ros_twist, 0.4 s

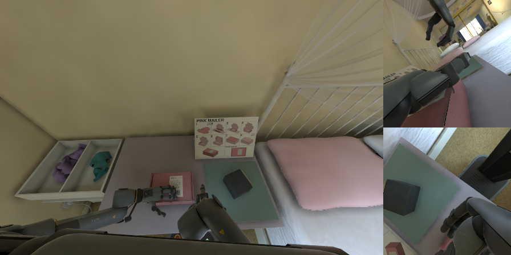R 294 -44 968, 90 -5 -44, -44 -20 -87, 31, tips 15 13 124, 25 61 125, 6 60 124, -14 62 121. L 297 153 817, 9 -48 -88, -27 84 -48, 20, tips 101 -69 63, 29 -104 124, 6 -108 122, -18 -105 121. Base. Head 3 48. Camera 128 5 1597, 67 3 -74, 5 -100 0

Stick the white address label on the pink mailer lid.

right_twist: {linear: {x: 0.000, y: 0.000, z: 0.000}, angular: {x: 0.00, y: 0.00, z: 0.00}}
right_gripper: {position: 0.031}
right_thumb: {thumb_x: 0.000, thumb_y: 0.000, thumb_z: 0.000}
right_index: {index_x: 0.000, index_y: 0.000, index_z: 0.000}
right_middle: {middle_x: 0.000, middle_y: 0.000, middle_z: 0.000}
right_ring: {ring_x: 0.000, ring_y: 0.000, ring_z: 0.000}
left_twist: {linear: {x: 0.005, y: -0.009, z: 0.019}, angular: {x: 0.00, y: 0.00, z: 0.00}}
left_gripper: {position: 0.018}
left_thumb: {thumb_x: 0.000, thumb_y: 0.000, thumb_z: 0.000}
left_index: {index_x: -0.001, index_y: 0.005, index_z: 0.003}
left_middle: {middle_x: 0.000, middle_y: 0.002, middle_z: 0.007}
left_ring: {ring_x: 0.000, ring_y: 0.003, ring_z: -0.002}
cmd_vel: {linear: {x: 0.000, y: 0.000}, angular: {z: 0.000}}
head: {pan: 0.00, tilt: 0.00}
